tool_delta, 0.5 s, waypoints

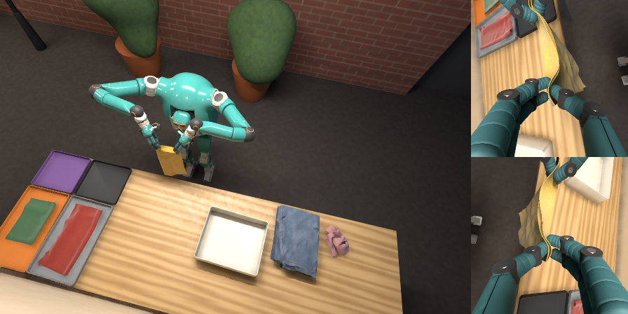R -397 1347 805, 37 82 -44, -1 -47 -88, 0, tips 0 -8 147, 12 4 147, -12 7 148. L -276 1351 781, -53 82 -23, 39 48 79, 0, tips 0 9 147, 12 -6 148, -12 -8 148. Base. Camera 2483, 5 87 48, 100 -5 0

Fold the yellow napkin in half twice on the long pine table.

R503500496501500500500t500529482i500481489m500474486 L502499495499500500501t500484492i500513494m500513494 B500500500
